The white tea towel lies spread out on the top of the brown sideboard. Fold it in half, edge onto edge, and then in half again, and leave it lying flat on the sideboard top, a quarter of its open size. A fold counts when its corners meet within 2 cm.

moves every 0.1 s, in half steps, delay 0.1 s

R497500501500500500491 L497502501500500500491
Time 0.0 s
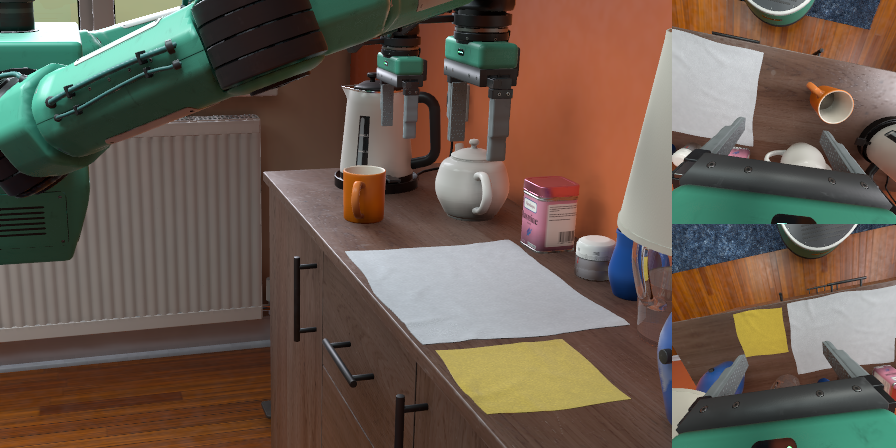C516 R543559535500600501473500596110e482520465 L526577662499600500472500596110e446535708

R504504506500508500500 L502502494500492500500
R509504510500522500486 L503502482500478500479
R515510515500536500500 L507504468501466498500
R525520522500546500486 L517510461501454498485
R535536526498552499500 L525518458500448500500
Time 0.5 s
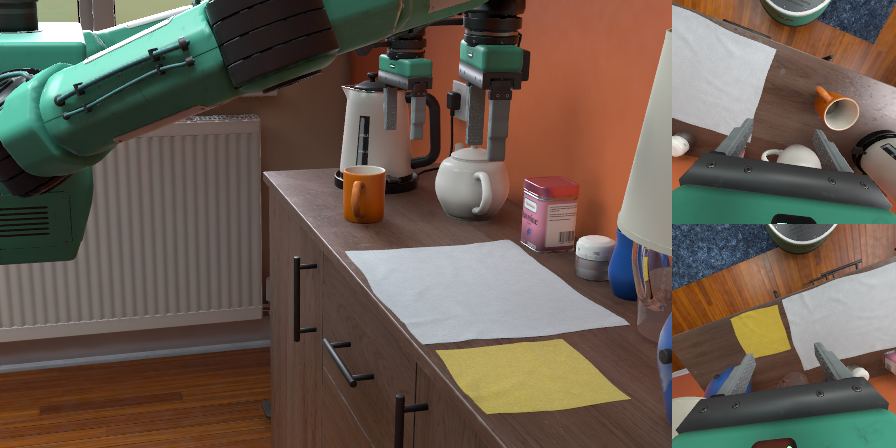C516 R546561538500600501492499600076e484519468 L528578657500600500455500589077e448535706

R540550528499554497486e531500548 L530528461498446499486
R543560527501554498500e531504548 L530534465498448499500
R541564526500554500486 L530536467500448500486
R535570524500554500500 L525540467500448500500
R532574522501554498487 L522542468501448498487
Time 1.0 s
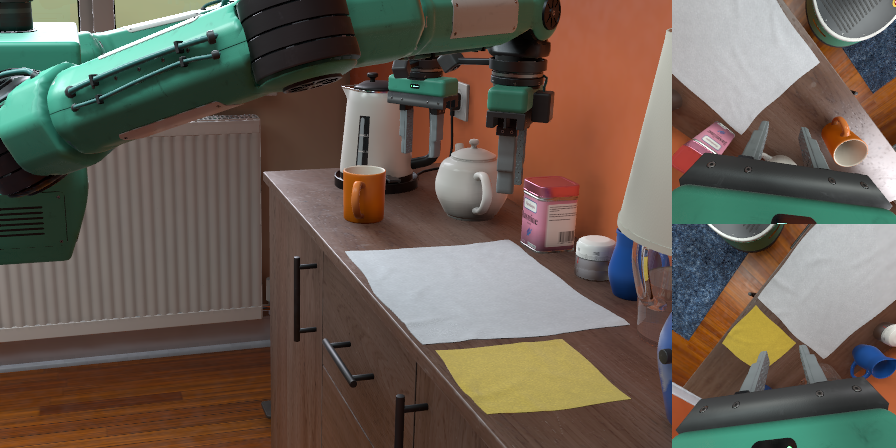C516 R555573544500600500536500593045e490521478 L535585648499600500421499561045e455537696

R528574521499554497500 L519544471501448498500
R523576518499554497500 L515544471501446498500
R517574516501554498500e522522534 L510548476499446497500
R512570512501554498500e521520533 L508548482498448499500
R509564510500552500500e518520529 L506546487498450499500
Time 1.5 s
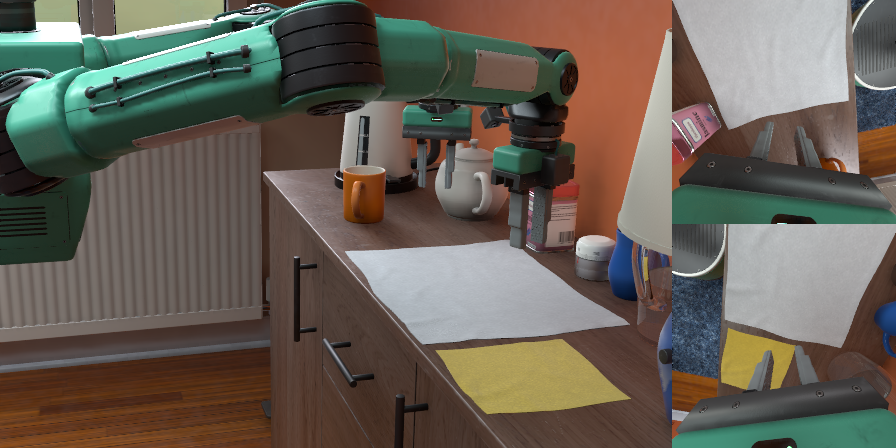C516 R564593549500600500577500564032e496527485 L541597640500600500401500516032e461542689

R506556507500546500500 L502540490501454498500
R502542505501538498500 L500534496501462498500
R498530504501530498500 L499526497500470500500
R497516501500520500500 L497516501500482500500
R499506502 L497508501
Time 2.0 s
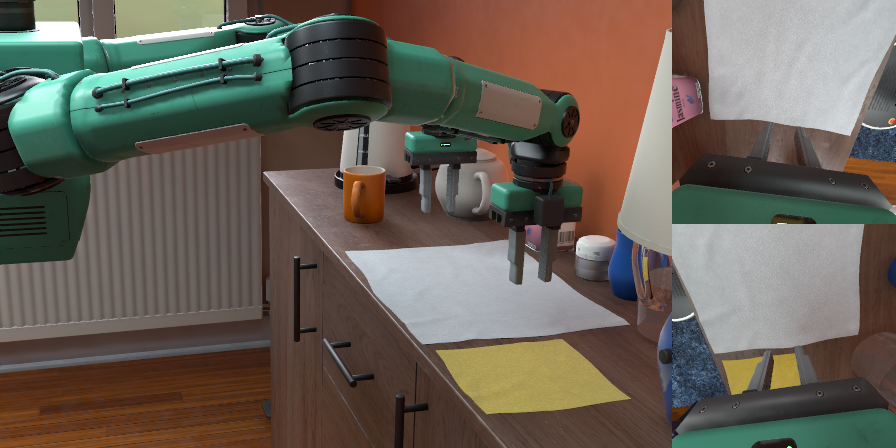C516 R566607551500600500596500528032e499532488 L543607638500600500403500476032e463546686

hold
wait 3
R496502500
L496502500
R496500500
hold
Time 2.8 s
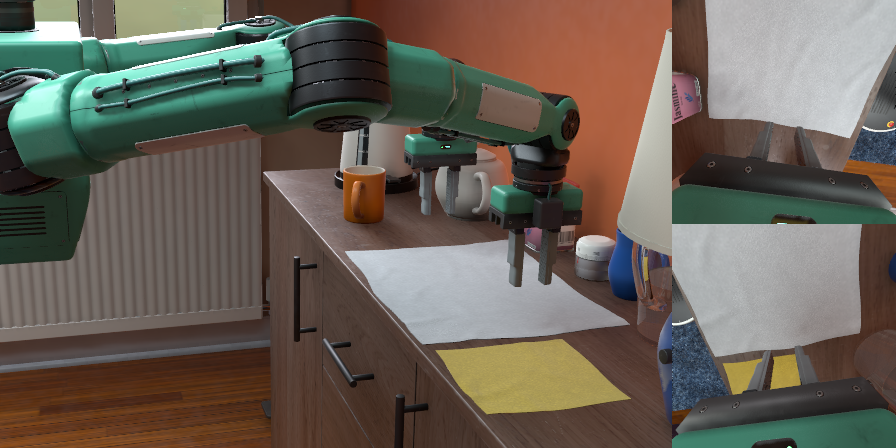C516 R566608551500600500597500526032e499532489 L542607638500600501403500475032e463547686

L497500503
R497500501
R497506501 L497506503
R498528499 L496530505498498499500
R497552497 L497556507
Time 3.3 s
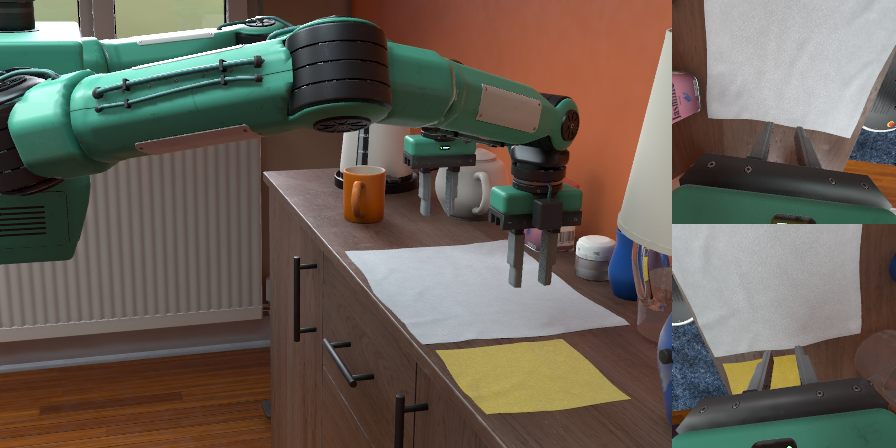C516 R566608551500600500597500526032e499532489 L542608638500600500403500475032e463547686

R498566495498502499500 L497572507e505528493
R500564496 L497568507
R497548497501500498500 L496550505
R496528498 L497528503
L497512501
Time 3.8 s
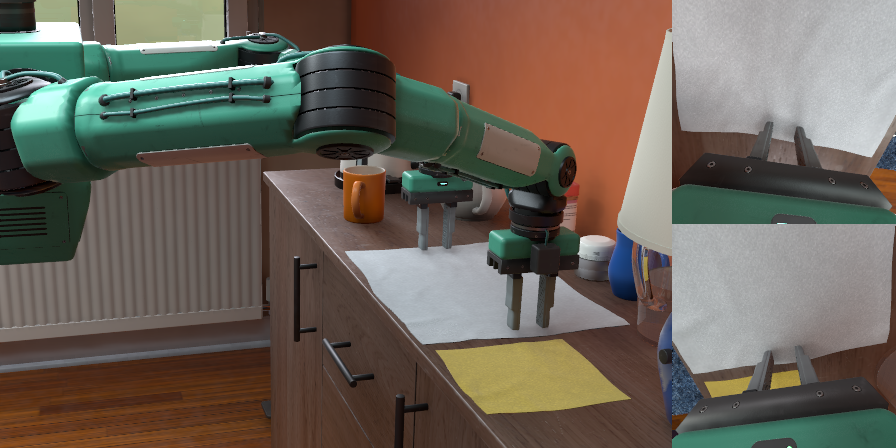C516 R566623550500600500597500525032e501539489 L542624639500600500403500474032e463554687

hold
R499500502
hold
R497502501
R497504501 L497506501
R497508501
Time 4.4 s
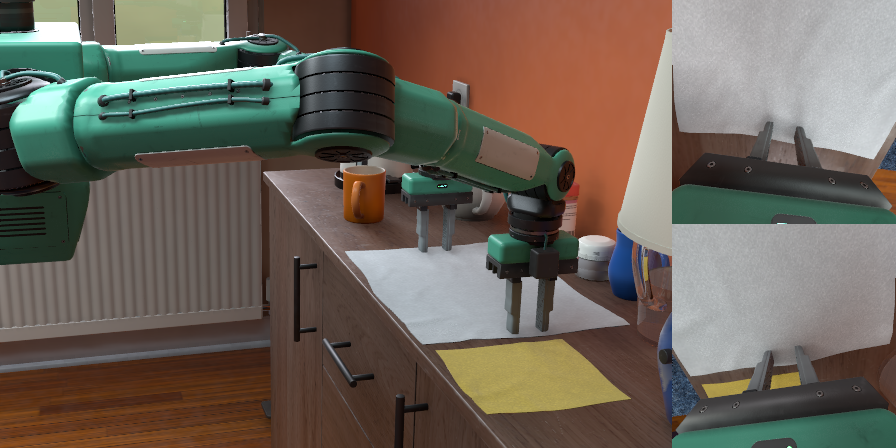C516 R566624550500600500597500526032e501540489 L542624639500600500403500474032e463554687

R497510501 L497508501
hold
hold
hold
hold
R497508501500500500493 L497508501500500500493
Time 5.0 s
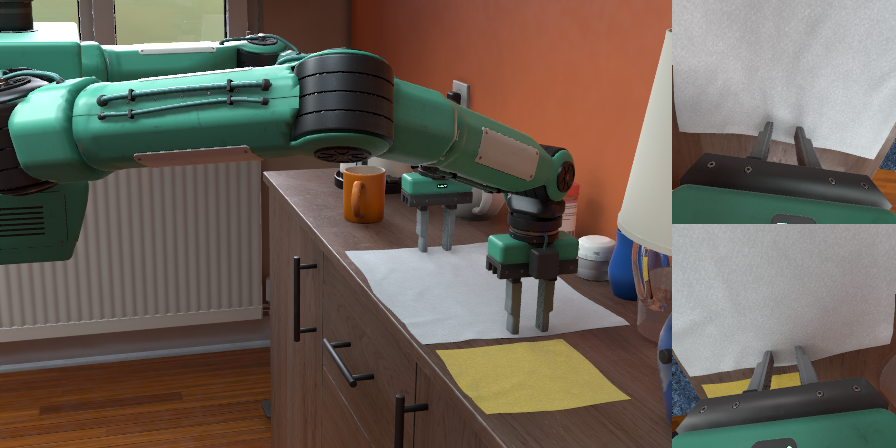C516 R566624550501600500597499526032e501540489 L542624639500600500403500474032e463554687

hold
R497508501500500500493
L497506501500500500493
R497510501500500500493
L497508501500500500493
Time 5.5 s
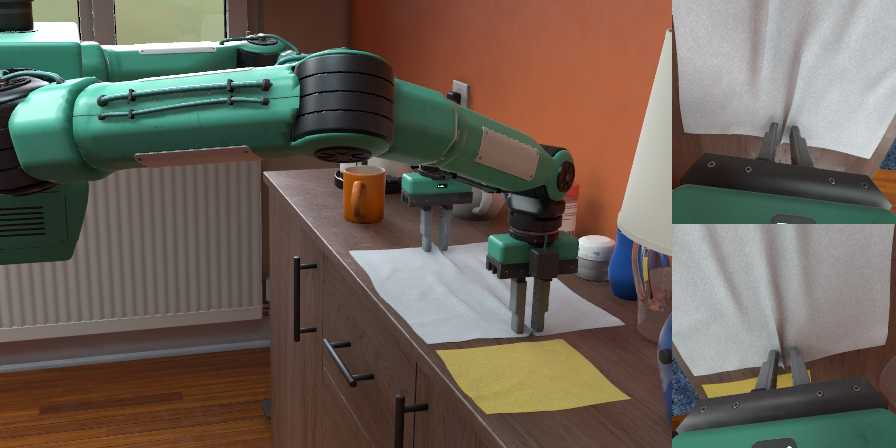C516 R566624550500600500597500526018e501540489 L542624639500600500403500474018e463554686

R497508501500500500496
L497508501500500500496
R497508501500500500497
L497506501498500499497
hold
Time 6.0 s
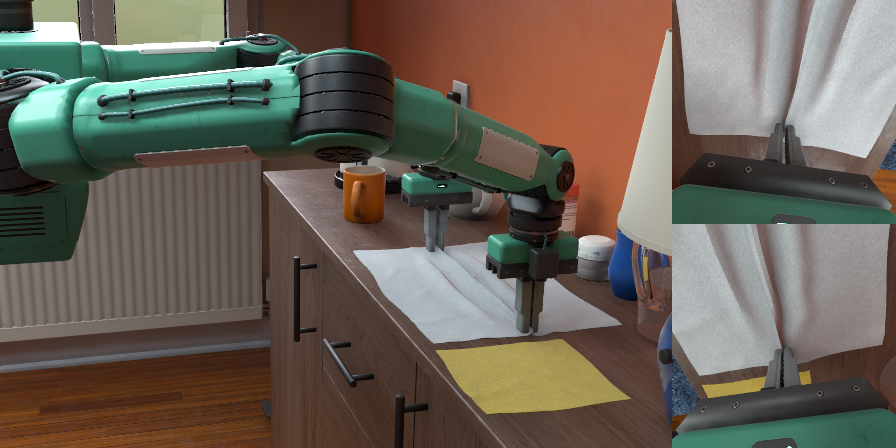C516 R566624550501600500597500525002e501540490 L542624640500600500403500474002e463554686

L496508500500500500500
hold
R498510499500500500504
L497508501500500500504
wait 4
R497488501 L497488501
R500466500 L499464502499500502500
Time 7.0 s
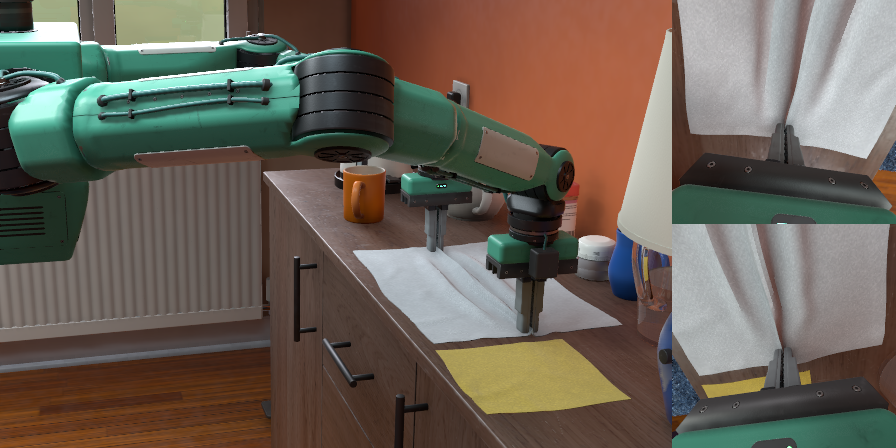C516 R566624550501600500597500525002e501540489 L542624640501600500404501474002e463554687

R506438502 L504436502
R507420503 L507420503
R511416505 L511418505
R517418507 L515420505
R520422509e505470535 L521422507
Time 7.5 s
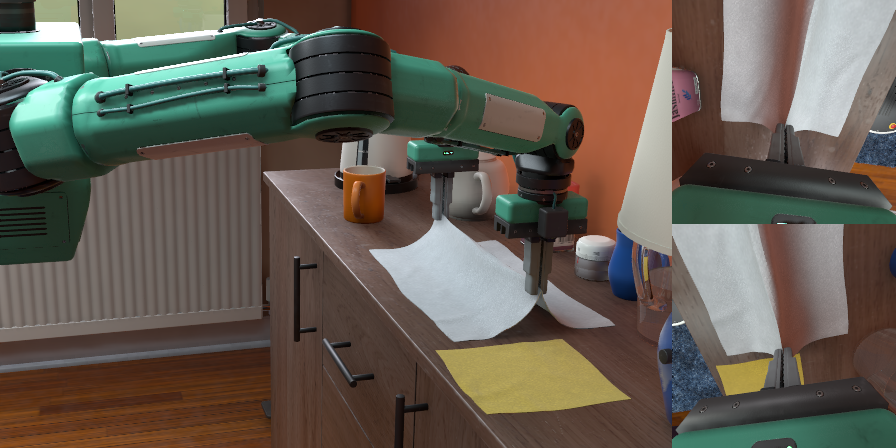C516 R568610550501600500597499525002e500534489 L544610640500600500404500474002e463547686

R522424510e506470542 L523424508
R518430508 L519432506
R513442506 L512442503
R506454502 L505456504502500501500
R501468503 L501468503
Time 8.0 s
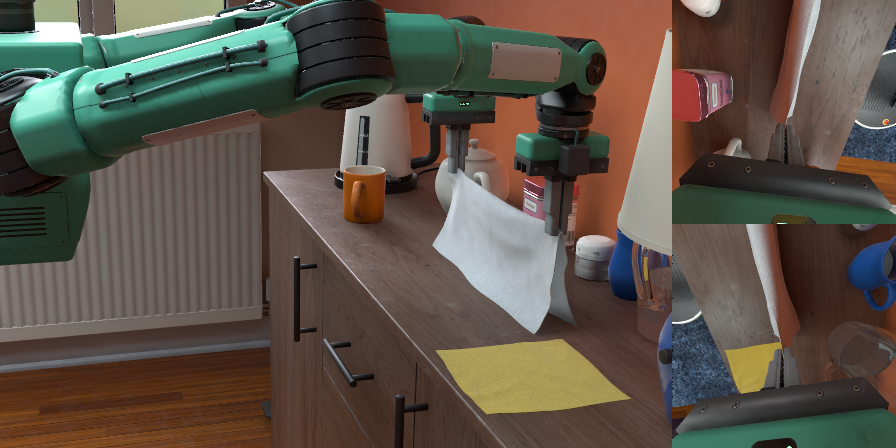C516 R574589552500600500597500525002e499527495 L550589641500600499403500474002e464538680

R497484501500500500500 L499484502
R497496501 L497496501
hold
hold
hold
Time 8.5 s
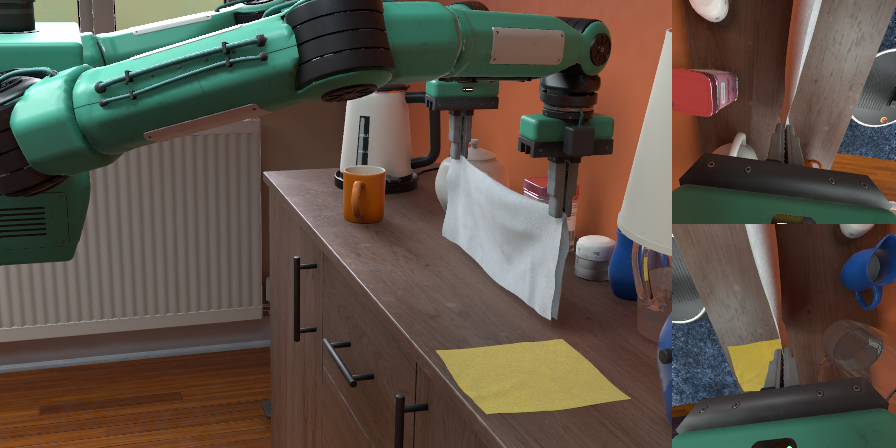C516 R574584552500600500597500526002e499525495 L551585641499600500403499474002e465536678

hold
L495502502
R496500500
hold
hold
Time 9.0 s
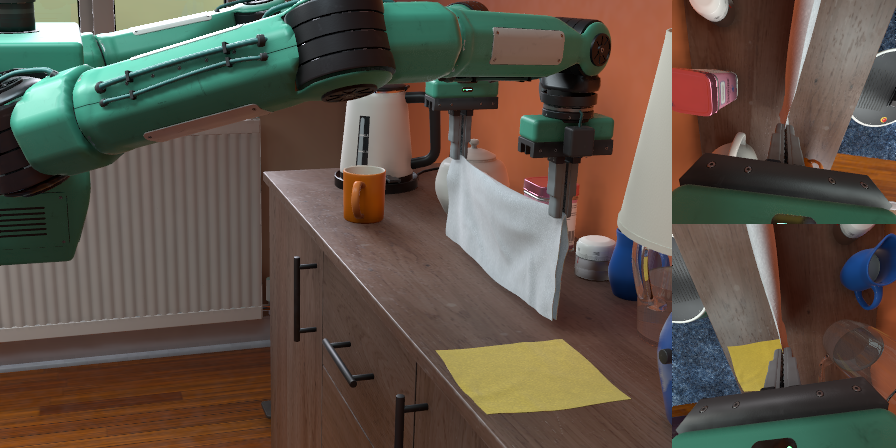C516 R574584552500600500597500526002e499525495 L550585642499600500403500474002e464536678

hold
hold
hold
hold
hold
hold
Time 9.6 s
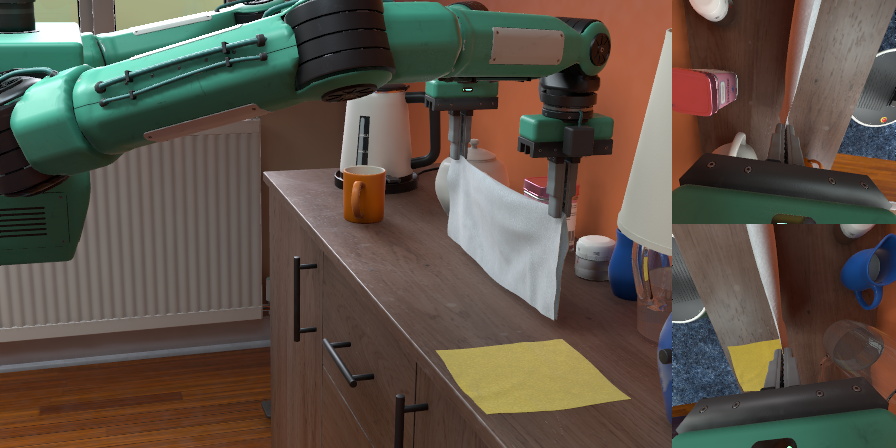C516 R574584552500600500597500526002e499525495 L550585642499600500403499474002e464536678

hold
R488514497502500494500 L487514499501500494500
R478530495503500488500 L477528497503500488500
R468540493503500484500 L467542495503502484500
R462548492503500482500 L460550491503502482500
R456556490505500483500 L454556491503500482500
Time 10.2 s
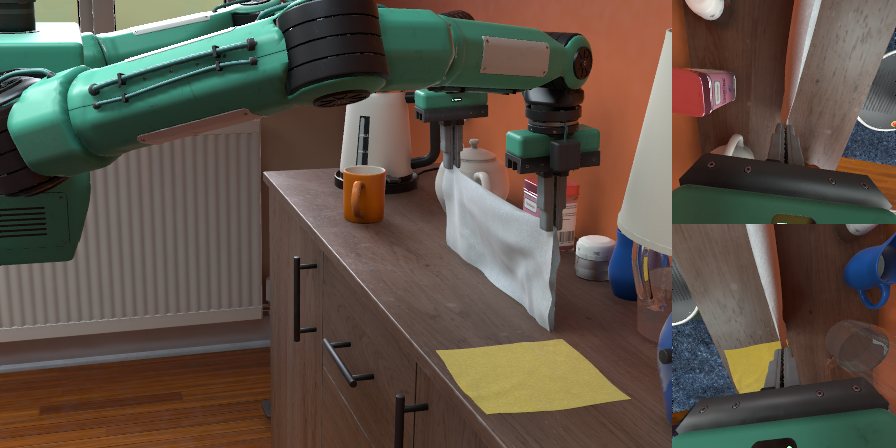C516 R570590551508600502596492525002e497526488 L547590640507600502404507475002e461537686

R451560487505500483500e480508450 L450560489503500482500
R447560486505500483500 L446560488503500482500
R447556486505500483500 L445558487503500484500
R445556485505500485500 L444556489503500484500
R443556486505500485500e480528456 L444556489505500485500e486506522
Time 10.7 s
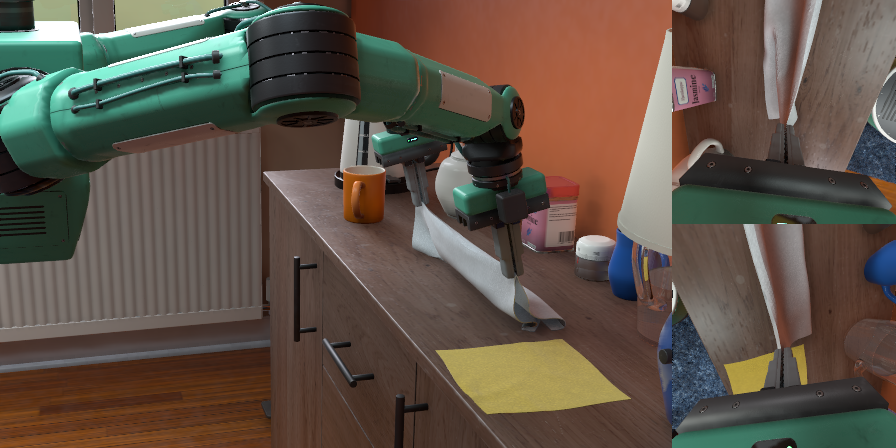C516 R559603548522597506594477525002e490529472 L536603638522597506406523475002e455541698

R443552486503500484500e480542455 L442552488505500483500
R441548485503500482500e478540456 L441548485503500482500
R443540486505498483500e475524461 L441542485503500484500
R445534487505498485500e476516466 L446534490504500486500
R454524491503500488500e480526470 L454524491503500488500
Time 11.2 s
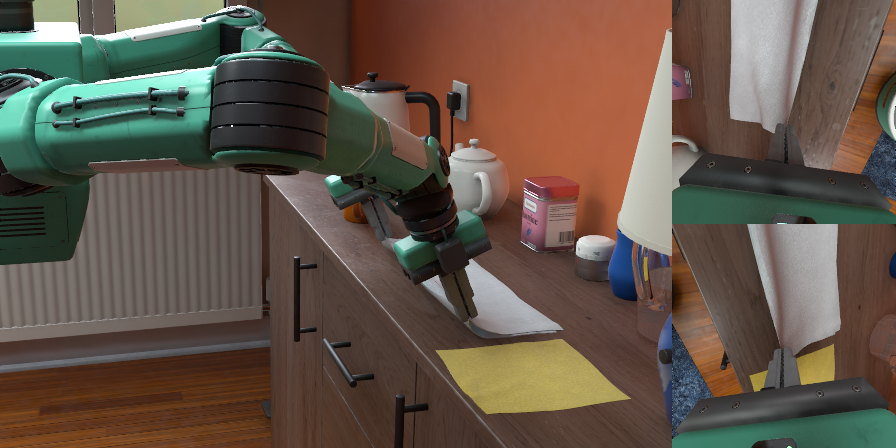C516 R543618544538592510589460524002e484538459 L519618633539592510411540476002e451543704

R466518494502500490500e486534477 L464518493502500490500
R480510496e491522485 L480510496502500494500
R492504499501500498500
hold
hold
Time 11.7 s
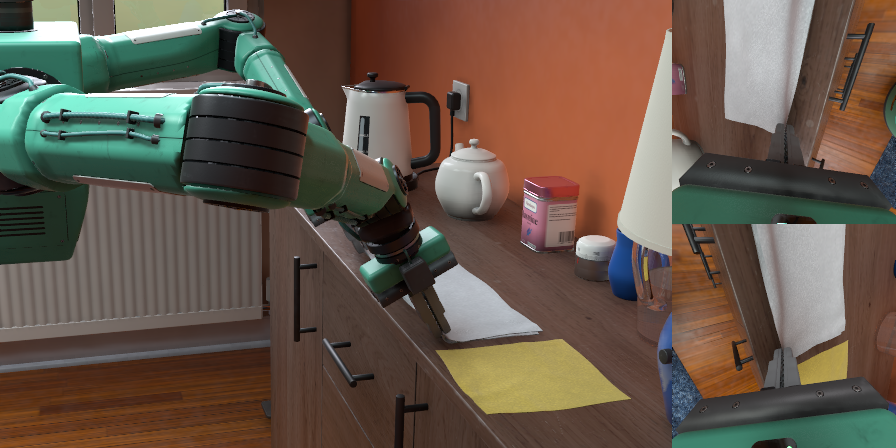C516 R536622542545589512585453523002e480544453 L512622631545589512414546477002e451545705

hold
hold
hold
L499502502
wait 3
R496500500500500500514 L494502499501500498514
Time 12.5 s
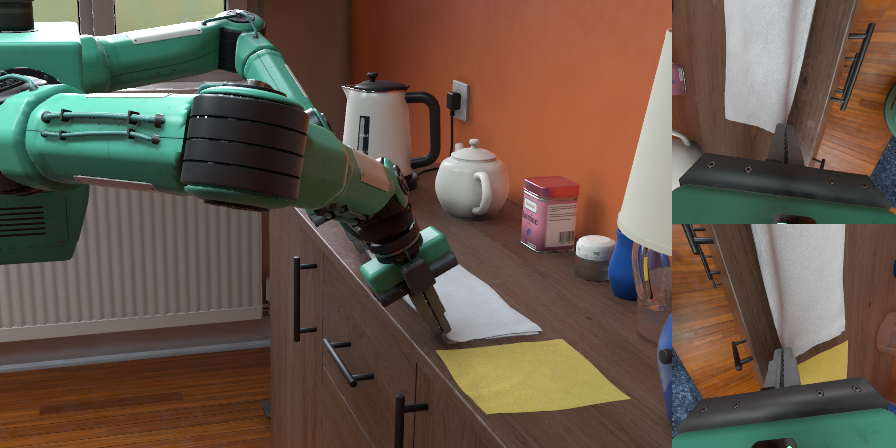C516 R536621542545589512586454523002e480544454 L513622632545589512414546477002e451545705

R492500499500500500524 L492500499501500498524
R488498497 L489500500
R486496498498500499506 L487496499500500500506
R484488497 L484488497
R484482497500498500500 L482482497
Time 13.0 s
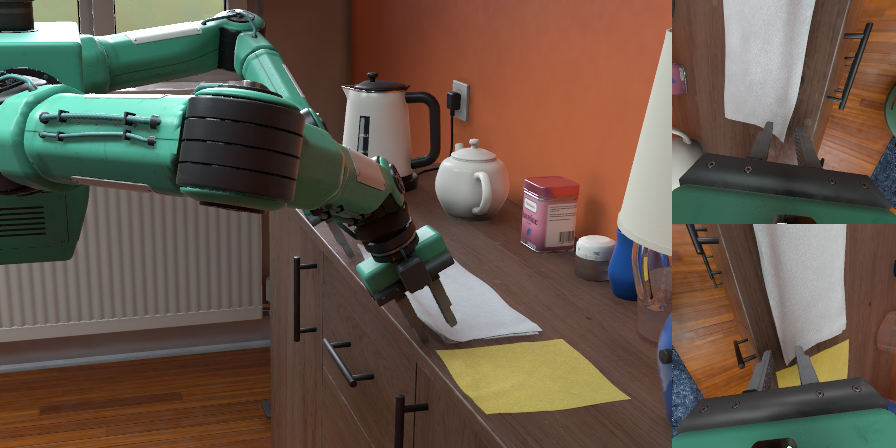C516 R534621542545589512586454523032e479544453 L511621631545588512415547478032e450545705

R489472504497486503500 L483476499
R496466514491470505500 L488472502500500500504
R501462529486458507500 L487468505
R502462540485452509500e524464534 L486466507
R504464552485448509500e532458547 L482462512
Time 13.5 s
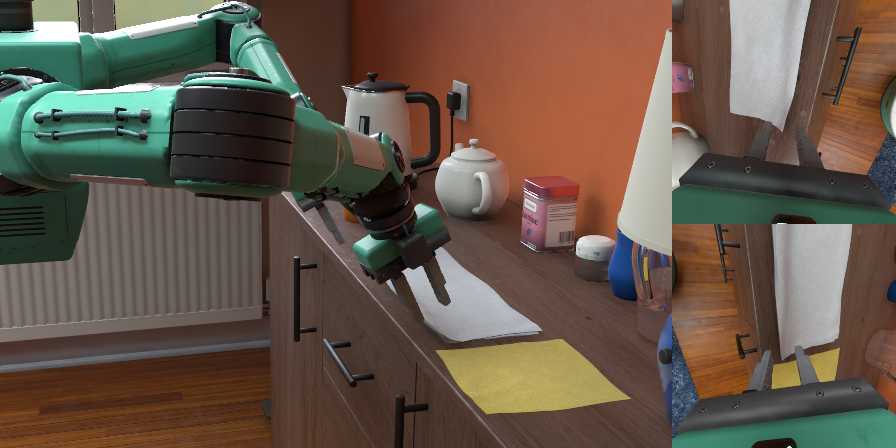C516 R532613544539591515581458542032e478541452 L507614631545588512414547478036e449541706

R506468561485448509500 L479464513500500500504
R507474570485448509500 L477464518
R506478577483448508506 L475464522500500500503
R507484579483448508500 L472464525e467470525
R508486582485448509500 L468464528
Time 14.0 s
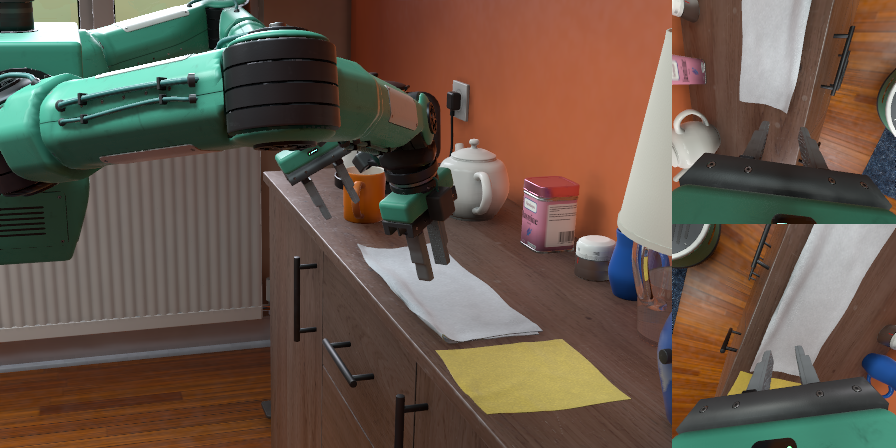C516 R535605560524596517554473580038e488532467 L502604634545588512415547478043e443535711

R507492579485448509500 L467466531
R507494579485448509500 L465468535500500500504
R507498575485448509500e536494598 L462468538
R506500568485450509500 L461468540
R505502554486452507500 L461470540
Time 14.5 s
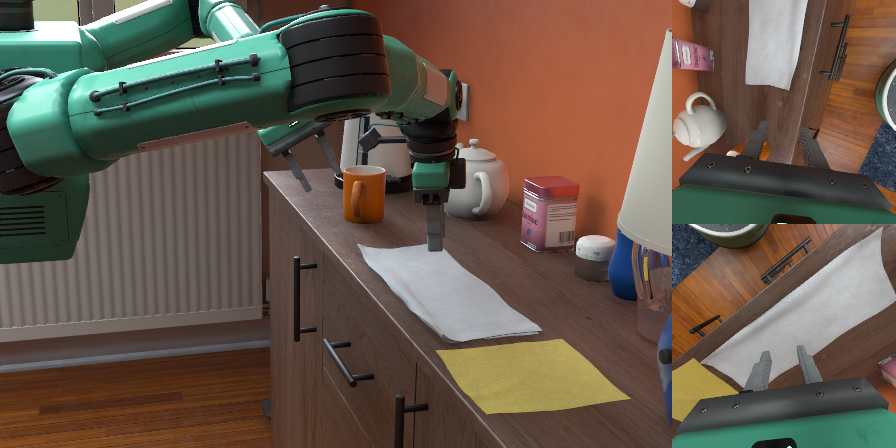C516 R537603580510599511516487598038e499530491 L495595642546588512415547478047e431530720

R503502543486456507500 L464474539500500500503
R503504529489466506500 L469480532e452490525
R500504520494476504500 L476486525
R500504509497486501500 L486492512
hold
